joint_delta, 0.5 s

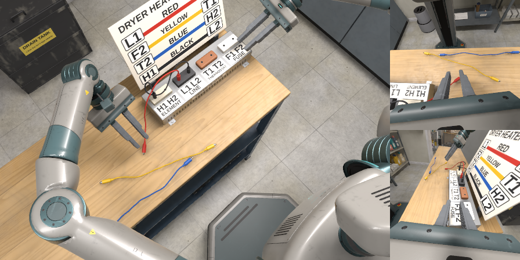R joints 102 71 -110 97 -30 56 -79, 596 -314 113, 15 83 -53, 98 -18 0, 28. L joints 99 25 -103 73 -50 105 -125, 580 148 99, -57 -8 -81, -12 99 -1, 27. Torso joints 627. Base. Camera 248 229 1008, 25 -23 -94, -68 -73 0

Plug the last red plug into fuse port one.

L488493496462506529481501 B500500500
